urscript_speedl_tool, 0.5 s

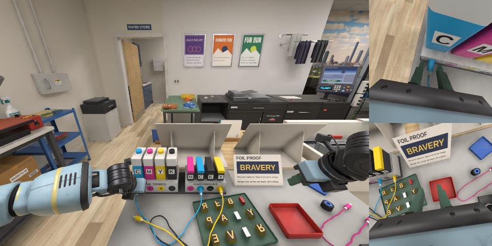R 366 334 320, 0 87 50, 100 0 0, 32. L -207 498 424, -1 86 50, 100 0 0, 31. Base. Head 0 22. Camera 538, 0 38 93, 100 0 0

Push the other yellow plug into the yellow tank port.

speedl(in_tool([0.000, 0.000, 0.000, 0.00, 0.00, 0.00]), a=5) # right
rq_move(181) # right
speedl(in_tool([-0.003, 0.006, -0.092, 0.09, -0.01, -0.15]), a=5) # left
rq_move(182) # left
set_base([0.000, 0.000, 0.000])
set_head([0.00, 0.00])
